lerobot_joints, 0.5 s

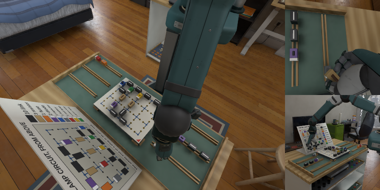R joints -8 59 76 46 -23, 606 79 106, -52 -31 -80, 68 41 -60, 11, tips 18 49 120, 23 74 99, 5 75 104. Torso joints 716. Base. Camera 785 68 599, -53 -20 -83, -43 90 5
{"j1.pos": -8.2, "j2.pos": 58.8, "j3.pos": 75.6, "j4.pos": 45.7, "j5.pos": -22.6, "grip.pos": 12, "thumb_x.pos": 17.8, "thumb_y.pos": 48.7, "thumb_z.pos": 119.7, "index_x.pos": 23.1, "index_y.pos": 74.2, "index_z.pos": 99.1, "middle_x.pos": 5.1, "middle_y.pos": 75.5, "middle_z.pos": 103.9, "t1.pos": 716.2, "forward.pos": 0.0, "left.pos": 0.0, "turn_left.pos": 0.0}

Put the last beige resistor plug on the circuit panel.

{"j1.pos": -3.9, "j2.pos": 56.0, "j3.pos": 81.5, "j4.pos": 42.7, "j5.pos": -46.2, "grip.pos": 0, "thumb_x.pos": 19.2, "thumb_y.pos": 57.1, "thumb_z.pos": 115.2, "index_x.pos": 23.0, "index_y.pos": 73.5, "index_z.pos": 99.1, "middle_x.pos": 5.1, "middle_y.pos": 74.7, "middle_z.pos": 104.0, "t1.pos": 716.2, "forward.pos": 0.0, "left.pos": 0.0, "turn_left.pos": 0.0}
